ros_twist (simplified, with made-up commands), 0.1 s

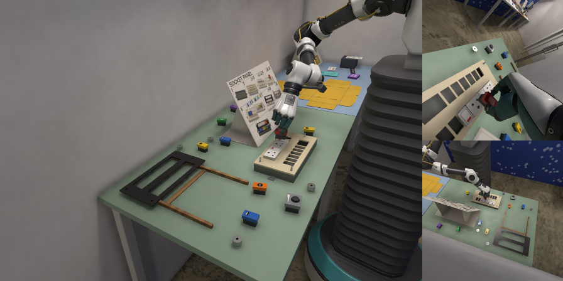R 305 -371 118, 5 -25 -97, 92 38 -5, 10, tips 15 28 124, 16 63 126, 7 45 63, -11 43 56, -22 42 51. Base. Camera 1180 21 599, -67 -57 -48, -63 77 -4

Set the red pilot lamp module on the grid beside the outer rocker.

twist: {linear: {x: -0.002, y: 0.008, z: 0.001}, angular: {x: 0.00, y: 0.00, z: 0.00}}
gripper: {position: 0.000}
thumb: {thumb_x: 0.000, thumb_y: 0.000, thumb_z: 0.000}
index: {index_x: 0.000, index_y: 0.000, index_z: 0.000}
middle: {middle_x: 0.000, middle_y: 0.000, middle_z: 0.000}
ring: {ring_x: 0.000, ring_y: 0.000, ring_z: 0.000}
little: {little_x: 0.000, little_y: 0.000, little_z: 0.000}
cmd_vel: {linear: {x: 0.000, y: 0.000}, angular: {z: 0.00}}
